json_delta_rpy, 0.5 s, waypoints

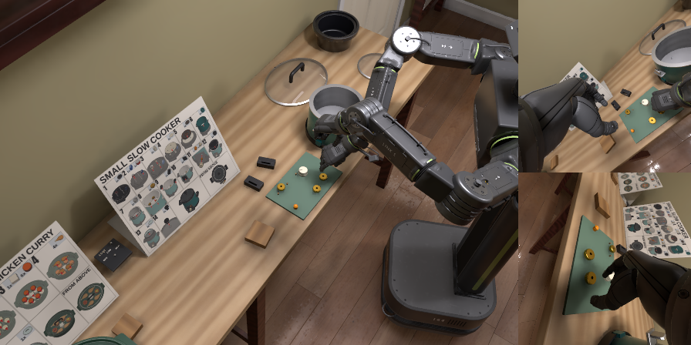R 544 89 58, 14 -22 -97, 83 56 0, 24, tips 13 14 104, 12 65 105, 6 36 62, -9 34 56, -18 33 50. L 563 199 320, -1 -1 -100, -87 49 0, 20, tips 13 -17 104, 13 -62 105, 6 -37 62, -9 -34 55, -19 -34 49. Base. Camera 568 1144 1399, 12 -59 -80, -98 -19 0

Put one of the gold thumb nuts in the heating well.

{"right": {"position": {"x": 13.4, "y": 14.8, "z": -24.0}, "thumb": {"thumb_x": 0.6, "thumb_y": 0.0, "thumb_z": -0.1}, "middle": {"middle_x": 0.0, "middle_y": 0.2, "middle_z": -0.6}, "ring": {"ring_x": 0.0, "ring_y": 0.0, "ring_z": 0.1}, "little": {"little_x": 0.2, "little_y": 0.0, "little_z": 0.1}}, "left": {"position": {"x": 0.3, "y": 0.2, "z": -0.2}, "rotation": {"roll": 0.4, "pitch": -0.2, "yaw": -0.3}, "grip": 0.25, "thumb": {"thumb_x": 0.6, "thumb_y": 0.6, "thumb_z": 0.0}, "index": {"index_x": 0.8, "index_y": 0.4, "index_z": 0.0}, "middle": {"middle_x": 0.0, "middle_y": 0.0, "middle_z": 0.1}, "little": {"little_x": 0.2, "little_y": 0.0, "little_z": 0.1}}, "base": {"forward": -0.8, "left": -0.2, "turn_left": 0.0}}
